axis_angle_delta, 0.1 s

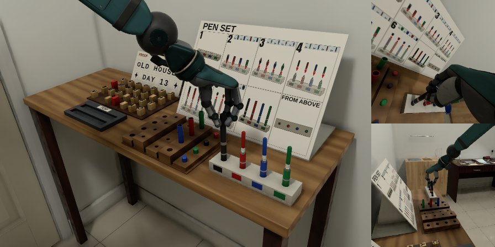R 661 -189 925, 2 -13 -99, 99 -16 4, 3, tips 15 38 124, 24 56 125, 6 56 125. Camera 322 -692 1257, 39 78 -48, 88 -48 -7

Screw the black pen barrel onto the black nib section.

position: 0.3 0.0 -0.1; rotation: 0.17 0.95 0.25 1.8; gripper: 0.0; thumb: 0.2 1.5 -0.5; index: -0.1 -0.7 -0.3; middle: 0.0 -0.6 -0.3
